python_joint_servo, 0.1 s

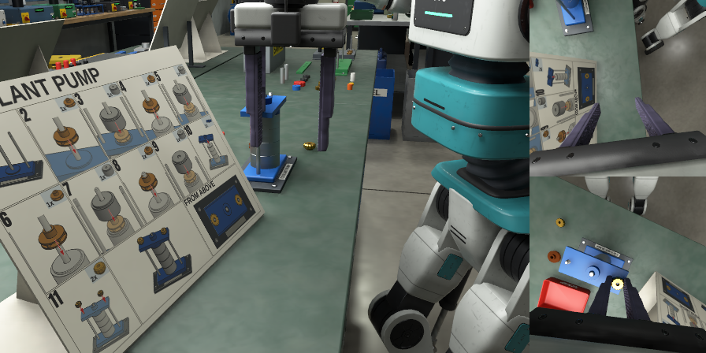R joints 101 13 -87 83 -81 97 -101, 467 -15 156, 0 0 -100, 14 99 0, 26. L joints 116 48 -106 97 -73 92 -65, 469 253 168, 0 0 -100, -92 38 0, 76. Torso joints 354. Base. Camera 614 889 363, -16 -92 -36, -98 17 0
right.servo_j([1.755, 0.223, -1.513, 1.448, -1.405, 1.688, -1.764])
right.gripper.move(0.026)
left.servo_j([2.029, 0.839, -1.850, 1.698, -1.265, 1.601, -1.142])
left.gripper.move(0.076)
torso.move(0.354)
base.move(0.000, 0.000, 0.000)

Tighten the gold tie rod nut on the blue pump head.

right.servo_j([1.789, 0.225, -1.556, 1.446, -1.369, 1.660, -1.294])
right.gripper.move(0.000)
left.servo_j([2.031, 0.838, -1.850, 1.696, -1.264, 1.603, -1.143])
torso.move(0.353)
